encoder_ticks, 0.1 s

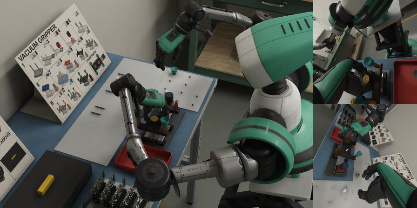R joints 86 67 -52 119 95 -76 -13, 478 -187 173, 14 -9 -99, 49 87 -1, 37, tips 15 21 124, 23 73 125, 7 73 126, -10 40 66, -21 39 59. L joints 93 39 -72 98 122 -88 -82, 440 46 110, 11 -15 -98, 76 65 -1, 24, tips 15 -28 124, 24 -67 126, 6 -67 125, -10 -40 66, -21 -39 60. Torso joints 190. Base. Camera 28 1088 1169, 27 -70 -66, -93 -36 0
3030,2811,1456,3398,3125,1180,1901,37,15,21,124,23,73,125,7,73,126,-10,40,66,-21,39,59,3111,2495,1231,3161,3433,1046,1119,24,15,-28,124,24,-67,126,6,-67,125,-10,-40,66,-21,-39,60,190,0,0,2048

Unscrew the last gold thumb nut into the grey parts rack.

3030,2810,1455,3397,3125,1180,1901,37,15,21,124,23,73,125,7,73,126,-10,40,65,-21,39,59,3113,2493,1230,3157,3431,1045,1126,22,15,-29,124,24,-66,126,5,-67,125,-10,-40,66,-22,-39,60,190,0,0,2048
